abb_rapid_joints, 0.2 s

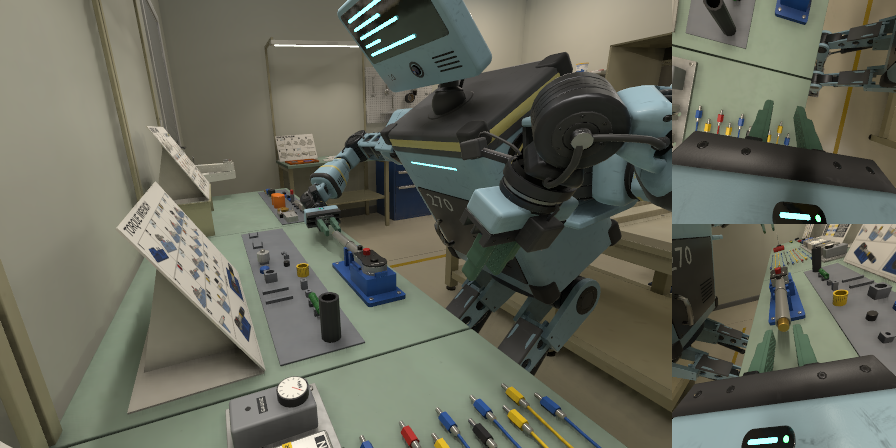R joints 66 93 -69 118 -11 58 -120, 329 -278 58, 0 97 -22, 100 0 0, 26. L joints 112 97 -64 135 124 -82 -49, 315 319 174, 0 -46 -89, -100 0 0, 30. Torso joints 331. Base. Camera 631 651 368, -31 -91 -28, -94 34 -6
T_ROB_R: MoveAbsJ [65.7,92.6,-68.8,117.8,-11.4,57.5,-119.7], vmax, fine, tool0;
T_ROB_R: g_MoveTo 26.0;
T_ROB_L: MoveAbsJ [112.2,97.2,-63.5,135.4,123.8,-82.5,-49.5], vmax, fine, tool0;
T_ROB_L: g_MoveTo 30.0;
Set_torso [330.7];
Set_base [0.0,0.0,0.0];

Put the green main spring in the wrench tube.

T_ROB_R: MoveAbsJ [65.8,92.6,-68.6,117.8,-11.4,57.6,-119.3], vmax, fine, tool0;
Set_base [0.0,-0.1,0.0];
